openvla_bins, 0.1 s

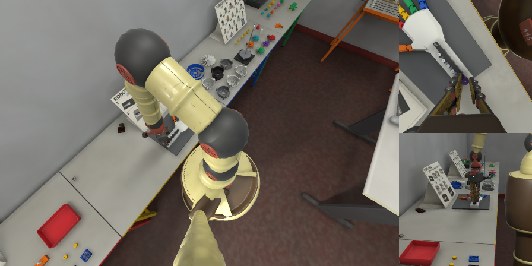R -212 58 958, 0 41 91, 34 86 -39, 18. Camera 971, 0 -41 -91

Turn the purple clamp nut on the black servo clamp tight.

128 129 128 128 139 152 0
